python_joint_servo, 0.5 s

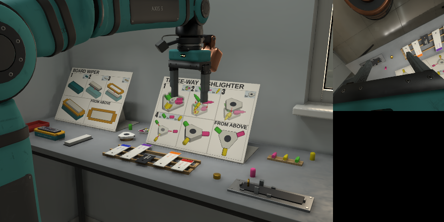R joints -15 -8 94 0 94 13, 551 133 288, 0 -1 -100, -4 100 -1, 96. Camera -53 -457 455, 64 73 -24, 75 -66 0
arm.servo_j([-0.268, -0.139, 1.649, -0.004, 1.636, 0.225])
arm.gripper.move(0.096)

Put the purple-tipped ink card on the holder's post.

arm.servo_j([-0.489, -0.065, 1.728, 0.000, 1.480, 0.321])
arm.gripper.move(0.079)
